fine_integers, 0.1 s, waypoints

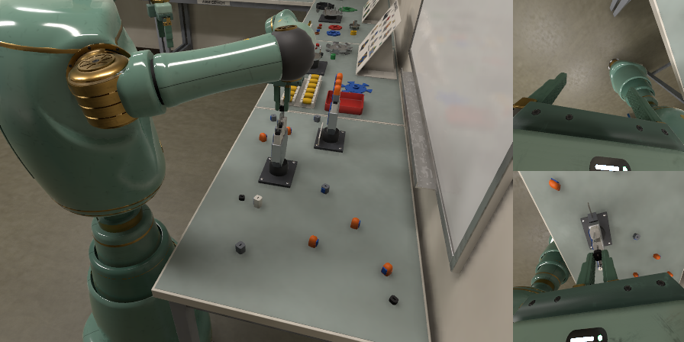R 493 -51 233, 2 -2 -100, 77 -64 3, 14. L 292 438 304, 0 0 -100, 0 -100 0, 110. Base. Camera 46 -850 711, 33 72 -61, 91 -42 0
49339,-5123,23270,28168,13246,196,1380,29230,43770,30421,31407,-15,-40,11000,0,0,0

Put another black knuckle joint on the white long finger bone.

49385,-5108,20924,28176,13269,183,0,29244,43691,30461,31413,-13,-1,11000,3,10,14
